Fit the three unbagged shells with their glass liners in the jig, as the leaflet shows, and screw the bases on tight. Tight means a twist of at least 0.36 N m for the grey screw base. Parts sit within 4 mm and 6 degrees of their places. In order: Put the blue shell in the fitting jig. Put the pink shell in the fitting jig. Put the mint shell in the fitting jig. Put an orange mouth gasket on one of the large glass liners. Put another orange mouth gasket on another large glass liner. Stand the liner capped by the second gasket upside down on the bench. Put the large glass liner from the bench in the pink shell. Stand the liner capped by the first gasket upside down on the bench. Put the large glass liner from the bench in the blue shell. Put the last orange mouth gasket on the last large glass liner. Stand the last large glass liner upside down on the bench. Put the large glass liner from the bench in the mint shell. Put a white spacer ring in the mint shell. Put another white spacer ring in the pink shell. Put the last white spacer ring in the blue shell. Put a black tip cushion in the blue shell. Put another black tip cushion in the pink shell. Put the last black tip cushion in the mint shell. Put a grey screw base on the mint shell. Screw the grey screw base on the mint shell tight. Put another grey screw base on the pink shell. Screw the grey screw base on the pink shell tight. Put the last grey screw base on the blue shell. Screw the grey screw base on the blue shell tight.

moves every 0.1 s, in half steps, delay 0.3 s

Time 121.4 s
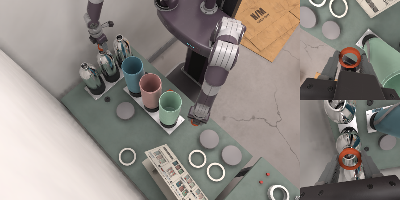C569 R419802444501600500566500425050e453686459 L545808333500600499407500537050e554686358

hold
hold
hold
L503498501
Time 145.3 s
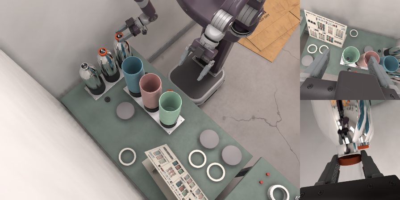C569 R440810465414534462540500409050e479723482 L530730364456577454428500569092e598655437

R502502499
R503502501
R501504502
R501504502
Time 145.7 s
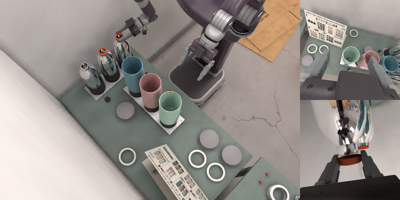C569 R439811465414534462540500409050e479723482 L530730364456577454428500569092e598655437

hold
R502502499
R502502499
R503502501
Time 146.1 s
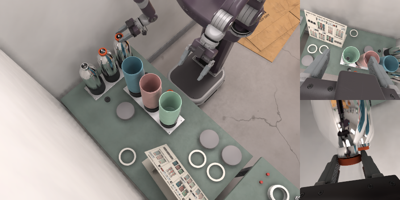C569 R439812465414534462540500409050e478724482 L530730364456577454428500569092e598655437

R503504501
R501498502500500500500
hold
hold
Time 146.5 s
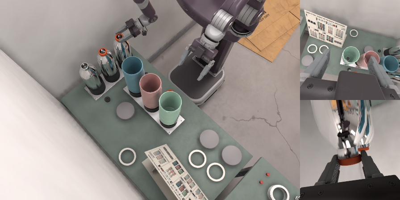C569 R439812465414534462540500409050e478725482 L530730364456577454428500569092e598655437

R503498501
hold
hold
R503496501
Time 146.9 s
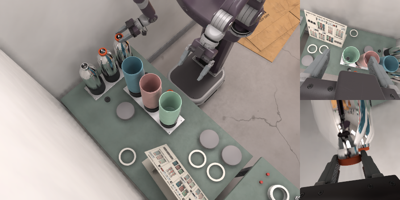C569 R439812465414534462540500409050e478725482 L530730364456577454428500569092e598655437

R504494503
R505496504
R505498504
hold
hold
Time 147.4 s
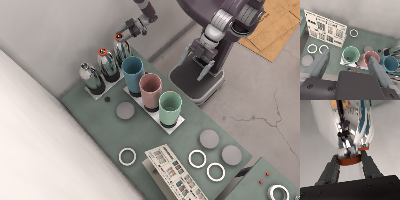C569 R439812465414534462540500409050e478725482 L530730364456577454428500569092e598655437

R503498501
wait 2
R503500501
R501502502
R501502502
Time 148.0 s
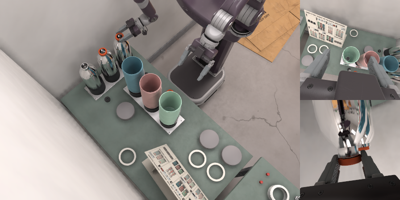C569 R440812466414534462540500409050e478725482 L530730364456577454428500569092e598655437

R503504501
R503506501
R503508501501500497500
R503508501
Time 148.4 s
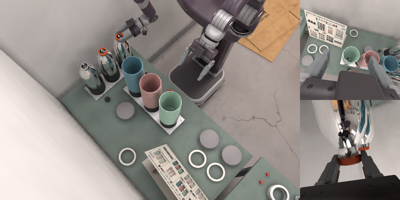C569 R440812466414533462540500409050e478725482 L530730364456577454428500569092e598655437

R503498501499500498500
hold
hold
hold
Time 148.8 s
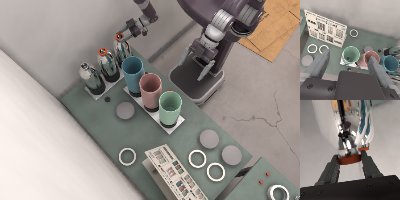C569 R440813466414533462540501409050e478726482 L530730364456577454428500569092e598655437

hold
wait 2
R500496500503500496500
R500496500504500494500
R500496500503500492500
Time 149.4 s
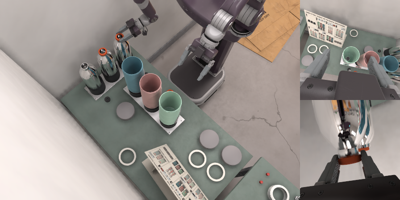C569 R440813466414534462540500409050e478726482 L530730364456577454428500569092e598655437

R500498500503500492500
hold
hold
hold
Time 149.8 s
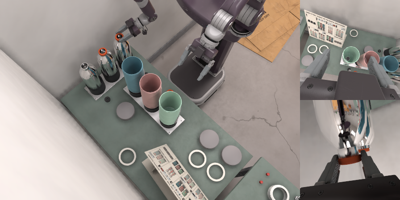C569 R439812465416539463540500409050e478723482 L530730364456577454428500569092e598655437

hold
R503500501
hold
R500502500
R500502500
R503502501
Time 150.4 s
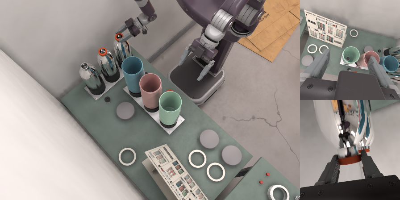C569 R439813465416540463540500409050e478722482 L530730364456577454428500569092e598655437

R503502501
R503502501
hold
R503500501
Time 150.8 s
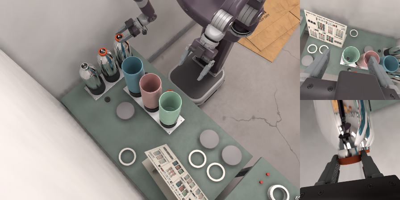C569 R439813465416540463540500409050e478722482 L530730364456577454428500569092e598655437

R501502502
hold
R501500502
R503502501
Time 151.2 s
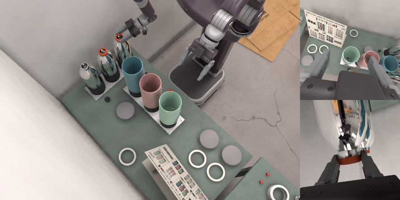C569 R439814465416540463540500409050e478723482 L530730364456577454428500569092e598655437

R503504501
R501498502
hold
hold
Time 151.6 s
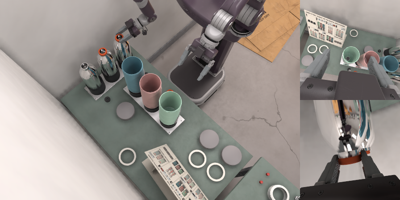C569 R439814465416540463540500409050e478723482 L530730364456577454428500569092e598655437

hold
hold
hold
R503496501
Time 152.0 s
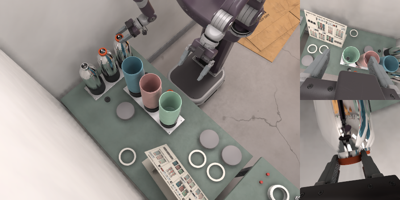C569 R439814465416540463540499409050e478723483 L530730364456577454428500569092e598655437

R503494501
R502492499
R502488499
R503486501
R503488501
R503490501
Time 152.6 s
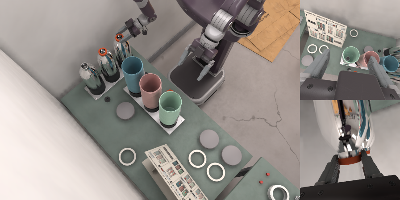C569 R439814465416540463540500409050e478723482 L530730364456577454428500569092e598655437

hold
hold
hold
hold
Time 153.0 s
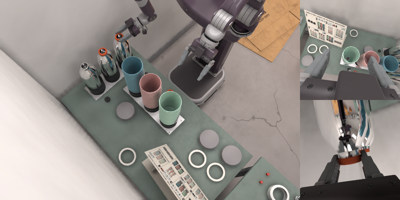C569 R439812465416540463540500409050e479721482 L530730364456577454428500569092e598655437

hold
R503494501
hold
R503494501
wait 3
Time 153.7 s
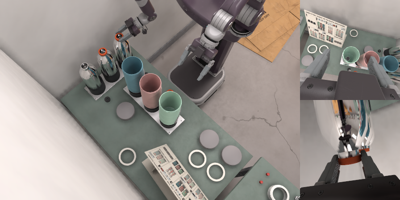C569 R439812465416540463540500409050e479721482 L530730364456577454428500569092e598655437

R503496501501500502500
hold
R503496501503500501500
hold
R503496501
hold
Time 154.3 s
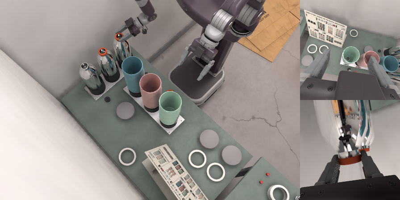C569 R439812465416540463540501409050e479721482 L530730364456577454428500569092e598655437

R503496501503500501500
R501496502504500503500
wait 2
R501496502504500503500
hold
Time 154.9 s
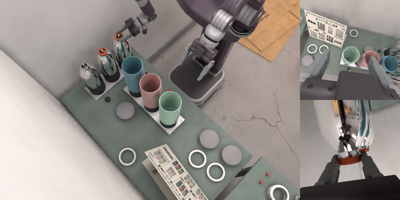C569 R439812465416540463541501409050e479720482 L530730364456577454428500569092e598655437

hold
R502496504
hold
R502496504506500504500
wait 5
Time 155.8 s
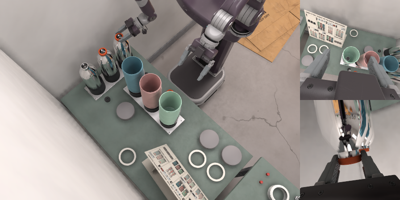C569 R439812465416540463541502409050e479720482 L530730364456577454428500569092e598655437

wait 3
R504498503504500503500
R504498503505500502500
hold
R502496504
R502496504506502504500
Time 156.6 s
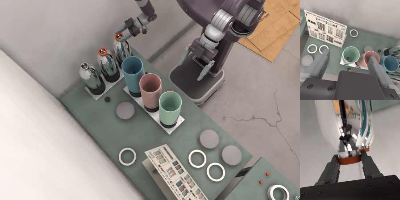C569 R439812465416540463541503409050e479721482 L530730364456577454428500569092e598655437

hold
hold
R503498501500500500500
hold
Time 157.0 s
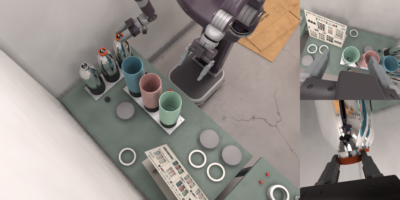C569 R439812465416540464541503409050e479721482 L530730364456577454428500569092e598655437

hold
hold
hold
R502494504500500500500
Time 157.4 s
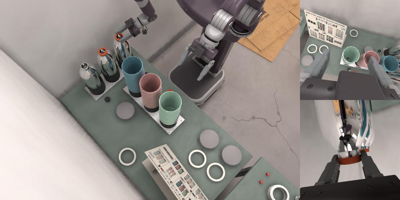C569 R439812465416540464540503409050e479721481 L530730364456577454428500569092e598655437

R500494504
R500496504498500501500
hold
hold
R503496501500500500500
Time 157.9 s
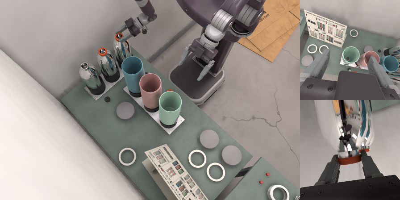C569 R439812465416540464541502409050e479721482 L530730364456577454428500569092e598655437

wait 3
R505496502499502498500
hold
R505496502
hold
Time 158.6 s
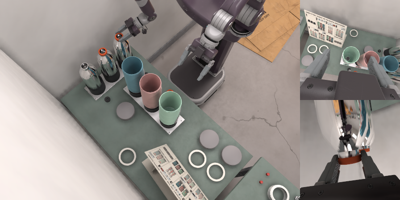C569 R439812465416540463541501409050e479721482 L530730364456577454428500569092e598655437

R504496500501500497500
R503496501
hold
hold
